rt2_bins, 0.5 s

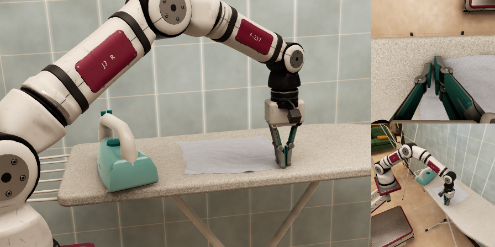R 634 -574 897, 0 -1 -100, 3 100 -1, 5. Camera -384 -213 1302, 95 -12 -28, -14 -99 -5

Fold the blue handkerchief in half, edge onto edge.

0 128 132 128 128 128 128 248
